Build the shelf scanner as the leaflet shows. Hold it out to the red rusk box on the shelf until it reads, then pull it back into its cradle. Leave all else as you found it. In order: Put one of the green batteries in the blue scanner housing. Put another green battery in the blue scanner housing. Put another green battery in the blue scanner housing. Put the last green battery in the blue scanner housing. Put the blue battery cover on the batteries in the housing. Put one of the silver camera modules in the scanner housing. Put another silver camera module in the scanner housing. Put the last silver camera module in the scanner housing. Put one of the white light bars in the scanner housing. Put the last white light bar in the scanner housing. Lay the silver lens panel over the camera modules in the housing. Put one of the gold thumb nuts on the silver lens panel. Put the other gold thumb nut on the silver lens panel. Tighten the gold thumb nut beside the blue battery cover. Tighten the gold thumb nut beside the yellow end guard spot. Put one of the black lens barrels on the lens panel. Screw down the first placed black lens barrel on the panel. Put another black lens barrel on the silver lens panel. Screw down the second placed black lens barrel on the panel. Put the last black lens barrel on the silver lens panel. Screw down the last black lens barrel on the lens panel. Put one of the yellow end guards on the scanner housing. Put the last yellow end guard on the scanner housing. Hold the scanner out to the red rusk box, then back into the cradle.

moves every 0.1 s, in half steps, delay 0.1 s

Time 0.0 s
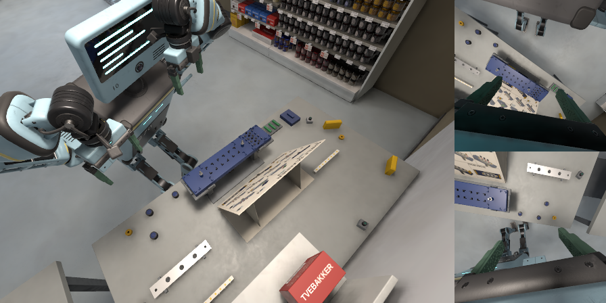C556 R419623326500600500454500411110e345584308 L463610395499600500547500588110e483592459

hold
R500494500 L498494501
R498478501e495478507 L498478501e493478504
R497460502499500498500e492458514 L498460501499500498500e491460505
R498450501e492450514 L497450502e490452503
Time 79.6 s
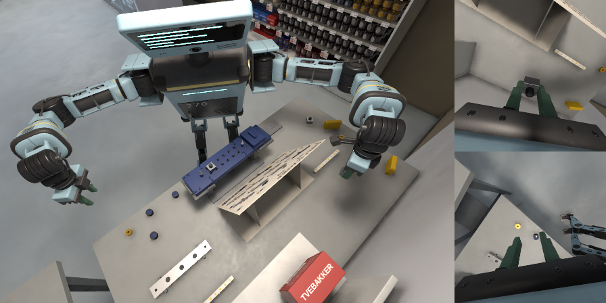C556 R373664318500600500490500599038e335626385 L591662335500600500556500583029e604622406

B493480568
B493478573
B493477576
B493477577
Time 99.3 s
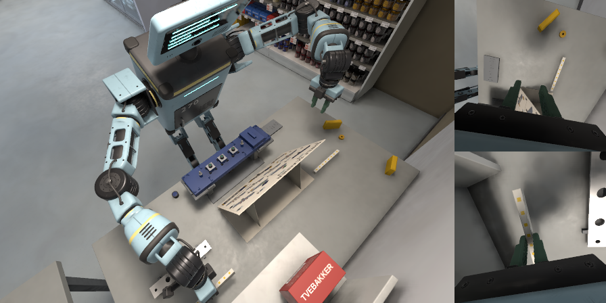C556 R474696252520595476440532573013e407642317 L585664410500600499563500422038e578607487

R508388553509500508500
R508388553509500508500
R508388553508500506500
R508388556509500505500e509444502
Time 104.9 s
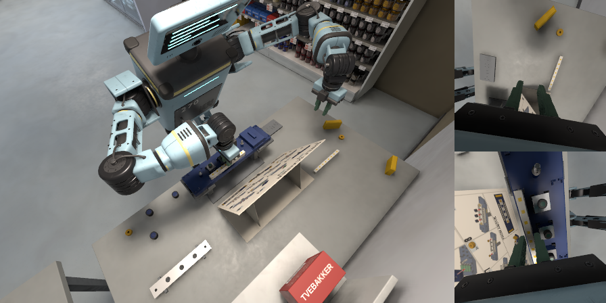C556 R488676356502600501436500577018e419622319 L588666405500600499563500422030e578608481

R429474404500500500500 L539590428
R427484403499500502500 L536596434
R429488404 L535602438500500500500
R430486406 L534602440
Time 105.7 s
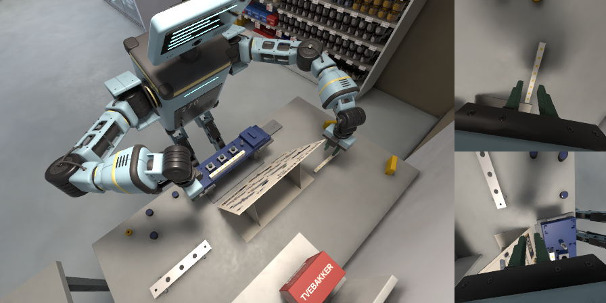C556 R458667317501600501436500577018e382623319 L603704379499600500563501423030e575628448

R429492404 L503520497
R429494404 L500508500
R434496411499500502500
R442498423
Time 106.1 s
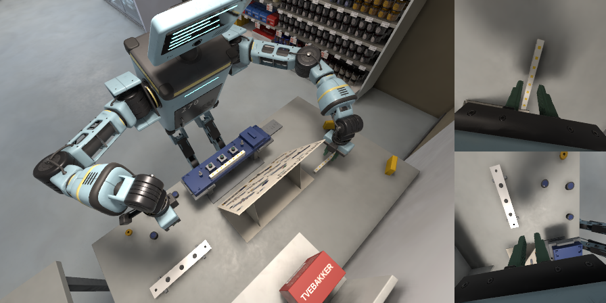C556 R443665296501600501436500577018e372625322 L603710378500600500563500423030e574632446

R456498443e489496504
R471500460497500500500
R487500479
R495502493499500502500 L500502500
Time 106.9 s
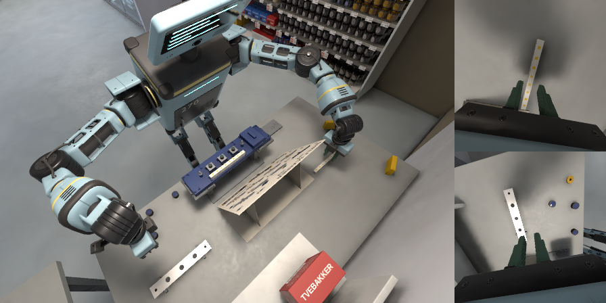C556 R432664282500600500436500577018e369625323 L604710378500600500563500423030e574632446

L500540500
L503538500
L501530498
L500522500
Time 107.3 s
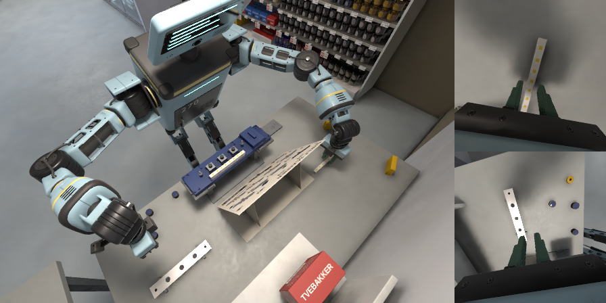C556 R432664282500600500436500577018e369625323 L604718378500600500563500423030e574636444

hold
L500504500
hold
hold
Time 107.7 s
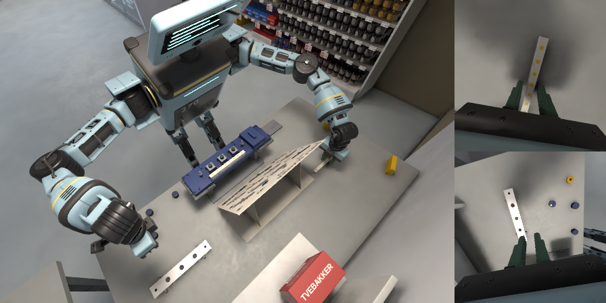C556 R432664282500600500436500577018e369625323 L604720378500600500563500423030e573638443

L500500500500500500470
hold
hold
hold
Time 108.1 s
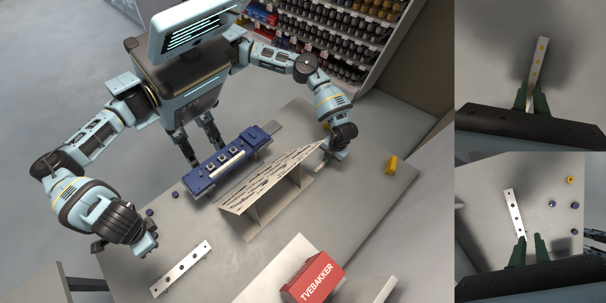C556 R432664282500600500436500577018e369625323 L604721378500600500563500423013e573638443

L500496500
L500478500
L497456503500504500500
L487432518497526497500
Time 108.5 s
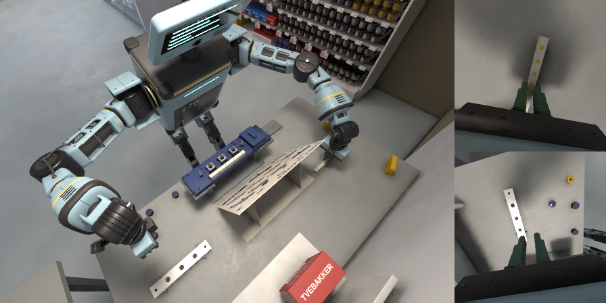C556 R432664282500600500436500577018e369625323 L604717378500600500563500422013e573637444

L476416535492548494500e530430574
L466410547492564491500
L458414556492578488500
R500500500 L452416561493588486500
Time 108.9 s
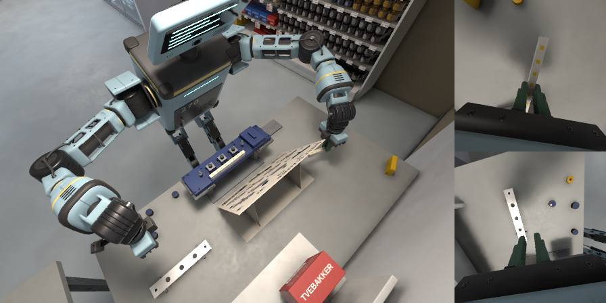C556 R432664282500600500436500577018e369625323 L598700386505600494529492405013e578624458

L443414562497594485500
L427414556503594484500e498464581
L412422544510592485500e492460550
L398434529519586490500e490460509
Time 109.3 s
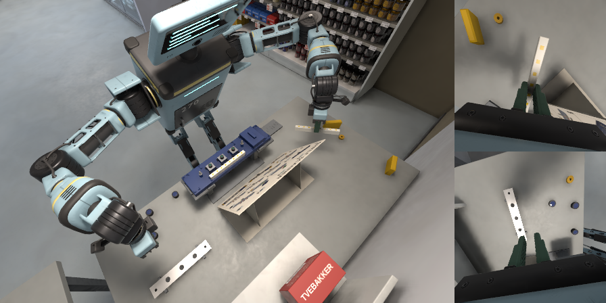C556 R432664282500600500436500577018e369625323 L586683397509599487469490406013e580615480

L388446513527576496500e488460467
L379458501533568501500e485460433
L376466490536562507500e479458410
L374472486535558511500e471462398
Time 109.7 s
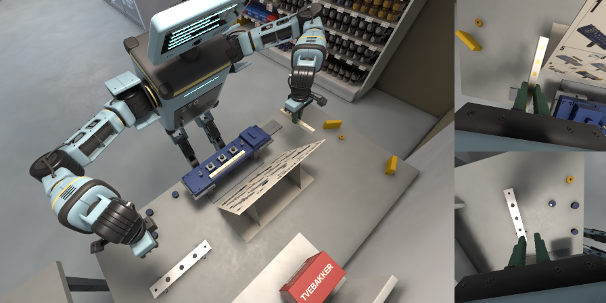C556 R432664282500600500436500577018e369625323 L559670401508600501418507443013e577606476

L373474483534556512500
L373476481528558513500
L375480475520562514500
L377484470510566513500
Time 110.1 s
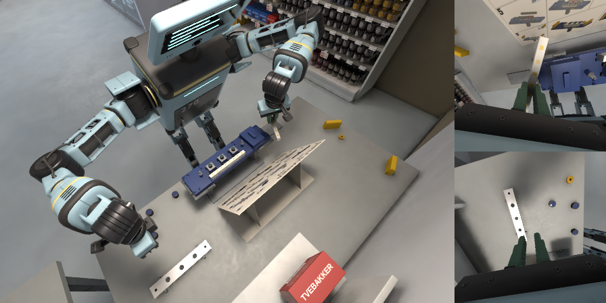C556 R432664282500600500436500577018e369625323 L532665397505598520401508486013e570600453

L377490463501570511500e443492412
L380496457495574509500e438494415
L382500451489576504500e431496417
L384510445485574503500e430506421
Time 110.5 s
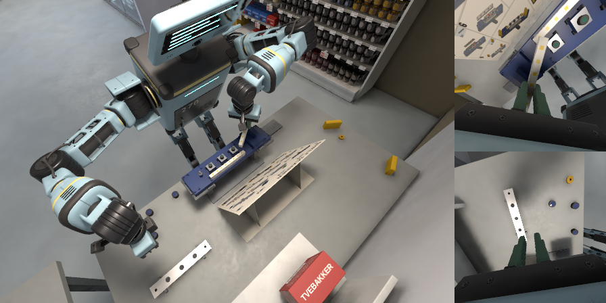C556 R432664282500600500436500577018e369625323 L506663388509598517408501539013e558598433

L387524442485568506500e429516426
L399540443487552510500
L424556447489530517500
L449560458493512518500
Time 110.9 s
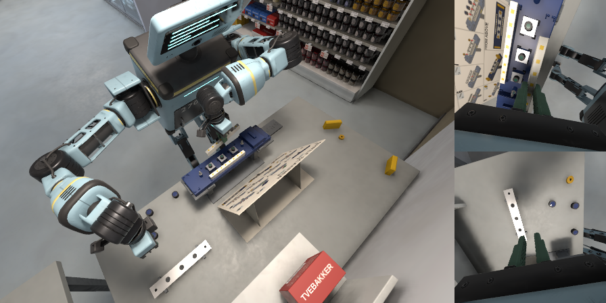C556 R432664282500600500436500577018e369625323 L483669376508600503434503575013e543601417

L473550473494502513500
L487532487496500507500
L497514495
hold
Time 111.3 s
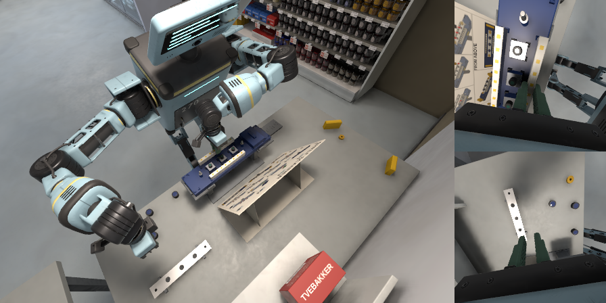C556 R432664282500600500436500577018e369625323 L477678371500600500436500577013e541610412

hold
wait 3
L502500501
hold
L502500501
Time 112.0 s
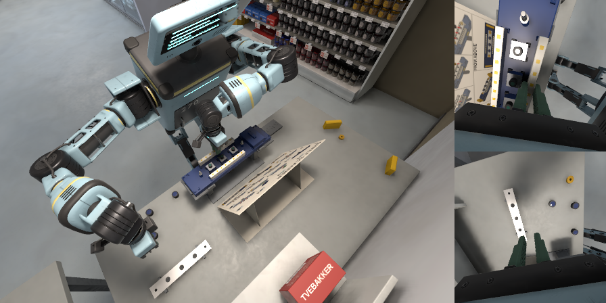C556 R432664282500600500436500577018e369625323 L477678371500600500436500577013e541610412

hold
hold
L497508500
L496514499
L496516499
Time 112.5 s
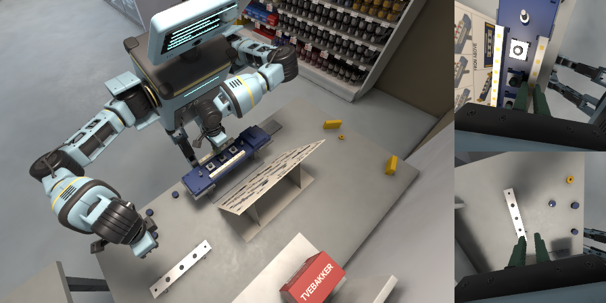C556 R432664282500600500436500577018e369625323 L477679371500600500436500577013e541610412

L498516499
L500516500
L500512500
hold
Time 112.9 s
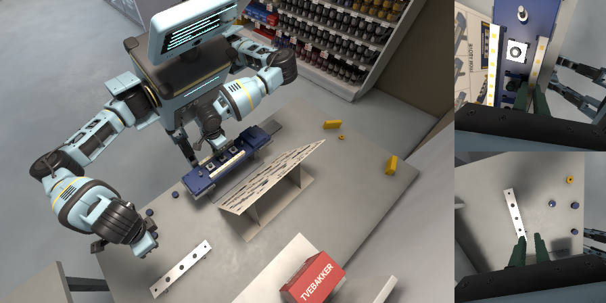C556 R432664282500600500436500577018e369625323 L477682371500600500436500577013e541612411

L500506500
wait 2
L500512500
L500520500
L500524500
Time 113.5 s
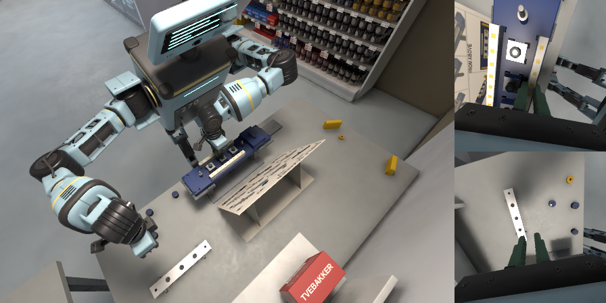C556 R432664282500600500436500577018e369625323 L477683371499600500436500577013e541613411

L500526500
L499516502
L499506502
L499504502
hold
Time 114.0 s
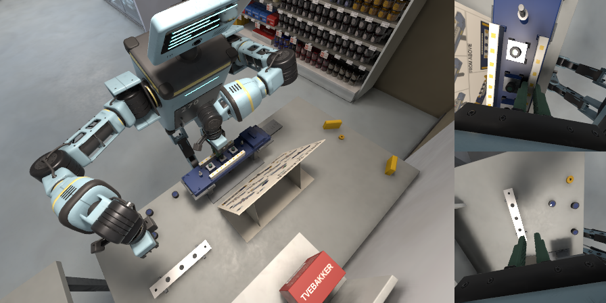C556 R432664282500600500436500577018e369625323 L477683371500600500436500577013e541613411

hold
R500500500
R500500500500500500538 L499504502500500500510
L499504502500500500505
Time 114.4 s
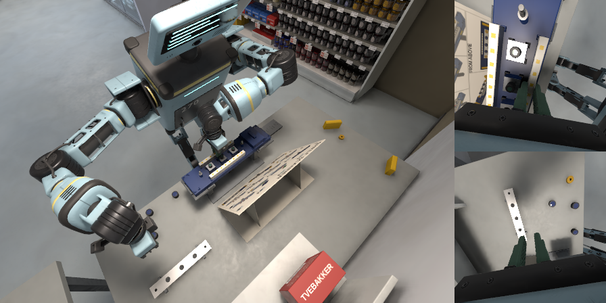C556 R432664282500600500436500577018e369625323 L477683371500600500436500577013e541613411

hold
hold
hold
hold
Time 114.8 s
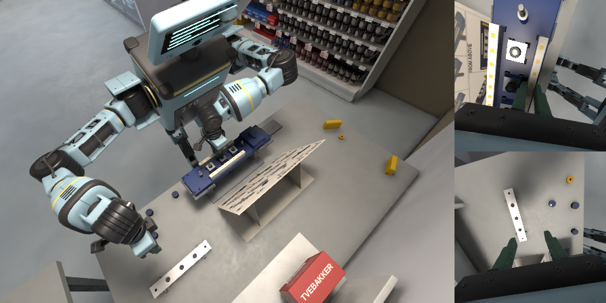C556 R432664282500600500436500577056e369625323 L477683371500600500436500577018e541613411

R501502498 L500494500
R511516486 L500472500
R520534475 L509450502500496500500
R524560471 L546450517500472500500e535462537
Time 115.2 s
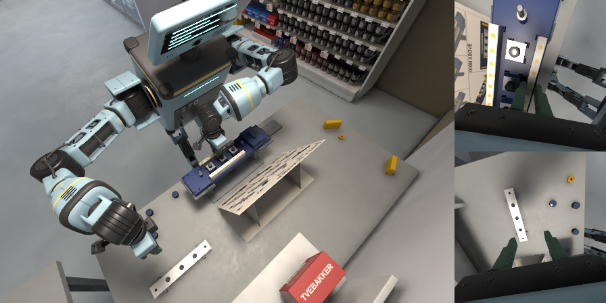C556 R433665281500600500436500577056e370625323 L477681372500600500436500577018e541612412

R524584471 L587462536500448500500
R525596474 L608474548500438500500
R520598475 L610484549502436501500
R519598477 L608490548502434501500
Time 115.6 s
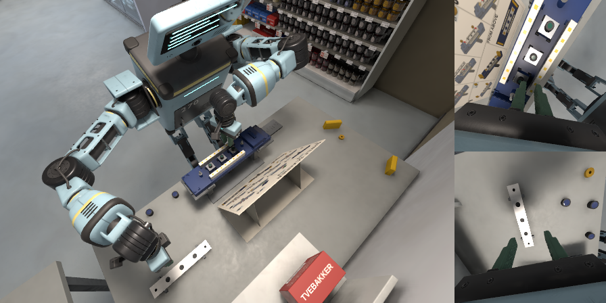C556 R438682275500600500436499577056e377630320 L493672378500600499415500553018e553605424

R516596477 L609490547501434498500e564488595
R515588482 L609490547501434498500e554488597
R510576488 L608490548500436500500e548494599
R505558494 L608490548500436500500e542502600
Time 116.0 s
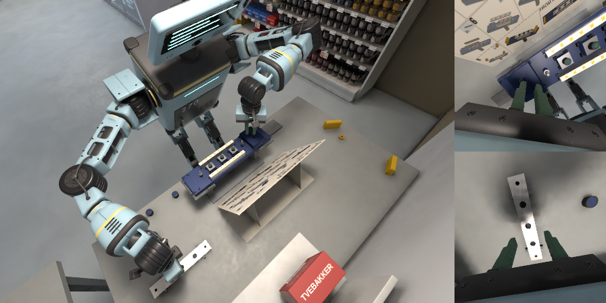C556 R442702270500600500436500577056e384637318 L516670388500600500400500506018e568603444

R503538497 L607490547500436500500e533504598
R501518498 L608490548501436498500
R500504500 L608488548501436498500
L609490547500434500500
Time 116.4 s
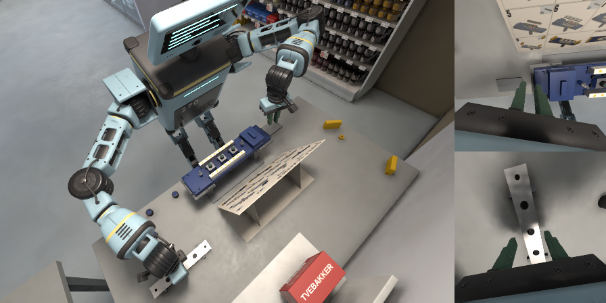C556 R443711269500600500436500577056e386641318 L540668399500600500409500458018e576604467

L609492547500434500500
L608490545501436498500e504512573
L608492545501436498500e499508564
L607494547501436498500
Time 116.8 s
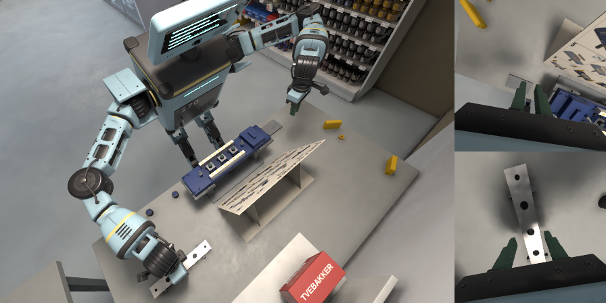C556 R443711269500600500436500577056e386641318 L560666408499600500436499424018e578608485

L608494548500436500500
L609494547498436499500
L608498545500436497500
L599498543501440498500
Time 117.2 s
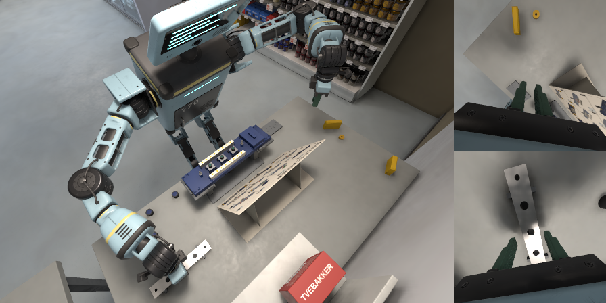C556 R443711269500600500436500577056e386641318 L587664420499600499485499401018e578612496

L587498539501448498500e497500513
L565500528501462498500
R500500500 L546498517501474498500
L524500509500486500500
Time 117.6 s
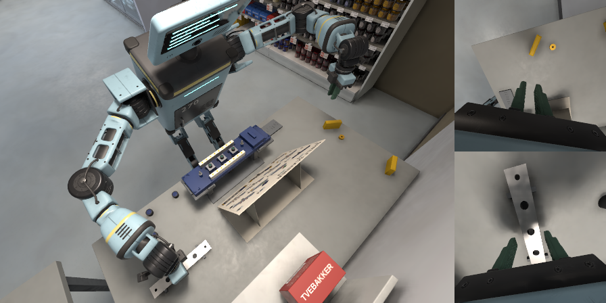C556 R443711269500600500436500577056e386641318 L604664428500600500521500402018e577613500

hold
hold
hold
hold
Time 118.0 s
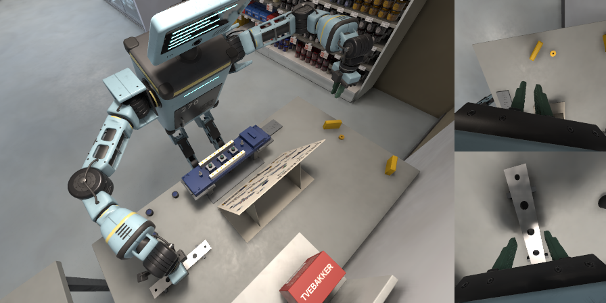C556 R443711269500600500436500577056e386641318 L609664429499600500530500405018e577614499

hold
L498500499
hold
L498500499
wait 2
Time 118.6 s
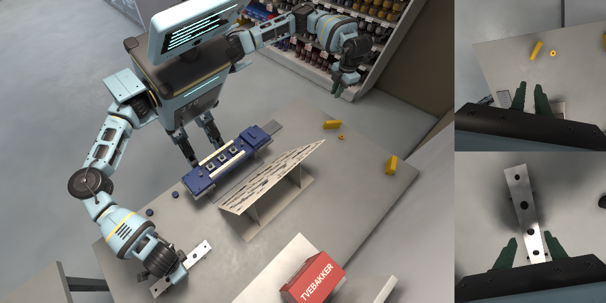C556 R443711269500600500436500577056e386641318 L608664429500600500530500405018e577614499

R497518500
R497536500
R496536502
R496524499
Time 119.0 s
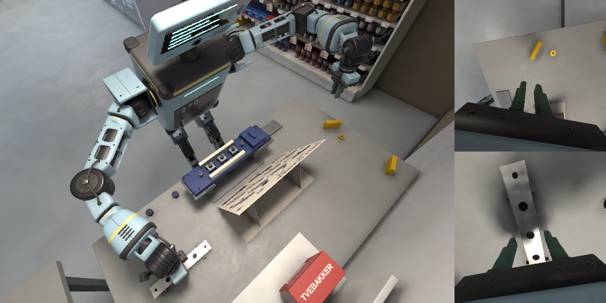C556 R443716269500600500436500577056e386642318 L608664429500600500530500404018e577614499

R497512500
R500504500
hold
hold
R500500500500500500460
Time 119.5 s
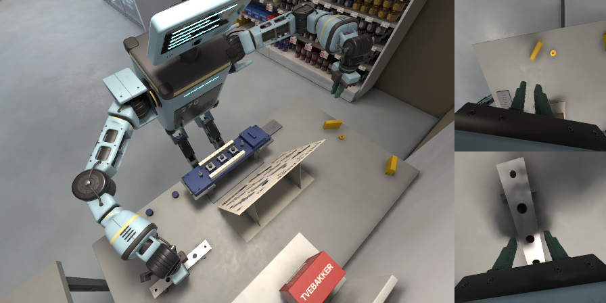C556 R442718269500600500436500577056e387644318 L608664429500600500530500404018e577614499

R500500500500500500460
R500500500500500500460
R500500500500500500460
R500496500
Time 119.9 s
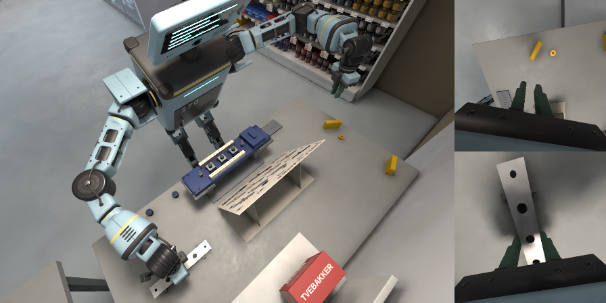C556 R442718269500600500436500577040e387644318 L608664429500600500530500404018e577614499

R500480500e496484499
R502456501
R509424518
R516400537
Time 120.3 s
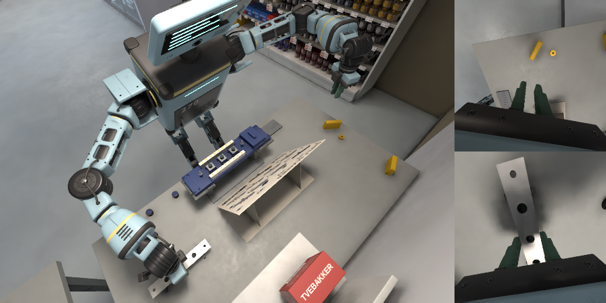C556 R442712269500600500436500577040e386641318 L608664429500600500530500404018e577614499

R522392549 L500500500
R524396559
R527400564
R529404568e496464502
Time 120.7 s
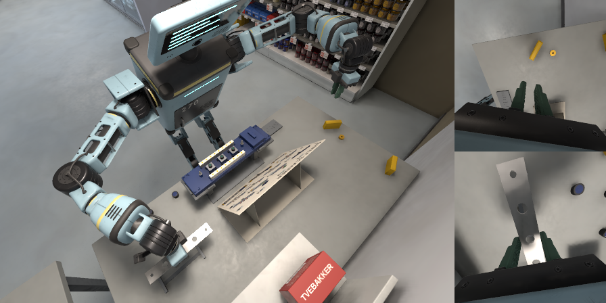C556 R447689281500600499436501577040e381633319 L608664429500600500530500405018e577614499

R534410575e502464501
R538420583e507466501
R540432593
R543446601
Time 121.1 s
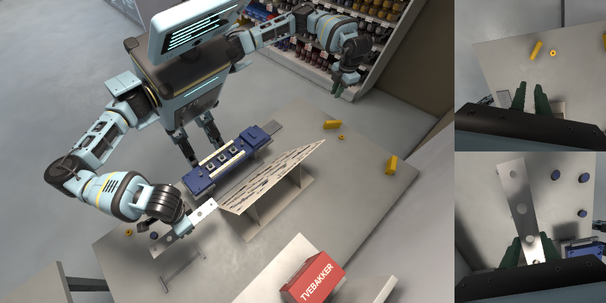C556 R454671297500600499436501577040e380626319 L608664429500600500530500405018e577614499

R545462605
R547472609
R549484611e548480493
R549494613e555482496
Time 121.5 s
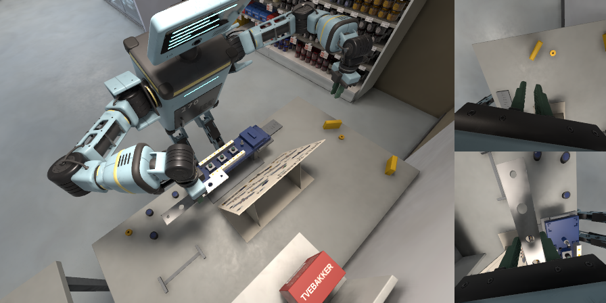C556 R464663320500600499436500577040e387622318 L608664429500600500530500404018e577613499

R549498613e562482497
R547498612e571482499
R547502612e577484501
R546508611e583484506
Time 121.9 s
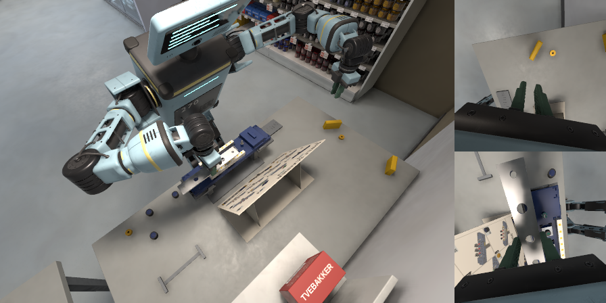C556 R473663341500600499436500577040e400617318 L608664429500600500530500404018e577613499

R540522596
R531536572
R518540541
R506536515
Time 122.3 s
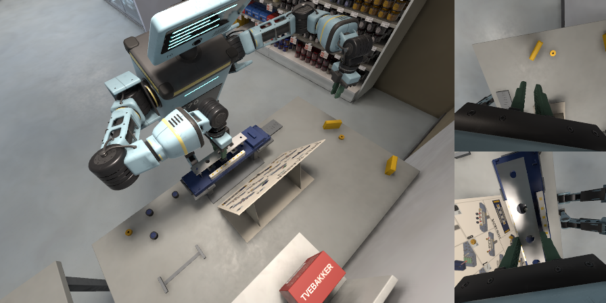C556 R481668362499600499436500577040e418616320 L608664429500600500530500405018e577613499

R500520503501500498500
R500506500
hold
hold
R500506500
